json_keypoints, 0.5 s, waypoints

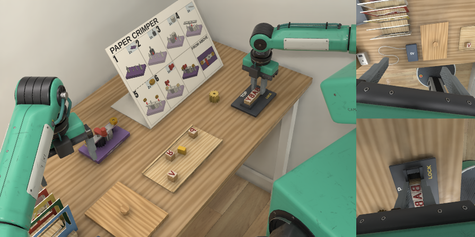R 670 -317 40, 0 0 -100, -96 -29 0, 23. L 519 398 296, 0 0 -100, 0 -100 0, 110. Camera -141 503 1013, 62 -37 -70, -57 -82 -6
{"right": {"points": [670.0, -317.4, 160.0, 690.5, -311.2, 39.9, 649.1, -323.6, 40.0]}, "left": {"points": [518.9, 398.5, 415.9, 518.7, 333.4, 295.9, 518.7, 463.4, 295.9]}}

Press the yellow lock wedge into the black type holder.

{"right": {"points": [669.5, -317.6, 160.9, 696.0, -309.7, 40.8, 642.1, -325.9, 41.0]}, "left": {"points": [519.2, 398.3, 415.8, 519.1, 333.3, 295.8, 519.0, 463.3, 295.8]}}
